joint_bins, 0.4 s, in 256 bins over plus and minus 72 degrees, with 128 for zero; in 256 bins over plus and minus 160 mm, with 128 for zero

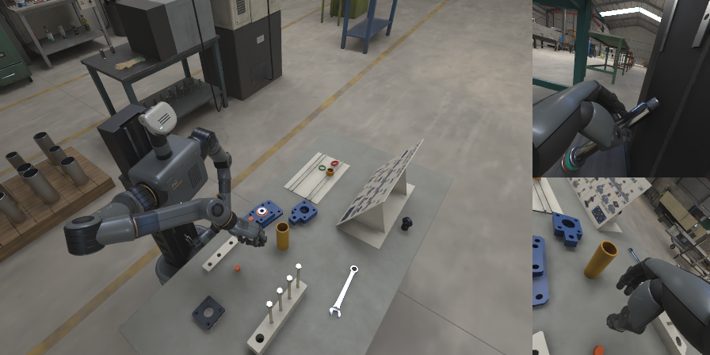R joints 135 87 -124 139 79 -46 61, 501 -130 917, 0 -1 -100, 94 35 0, 46, tips 17 15 124, 26 78 124, 6 78 125, -13 40 66. L joints -8 34 -68 83 114 -49 -78, -7 5 388, -71 -42 -56, -31 91 -28, 19, tips 17 -29 123, 25 -64 125, 6 -65 125, -13 -41 61. Torso joints 459. Base. Camera 863 -628 1839, -35 62 -70, 90 44 -6

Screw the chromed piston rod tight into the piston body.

128 128 128 128 128 128 128 123 128 128 128 128 128 128 128 128 128 128 128 128 129 128 128 127 129 126 131 12 128 128 128 128 128 128 128 128 128 128 128 127 128 128 128 128
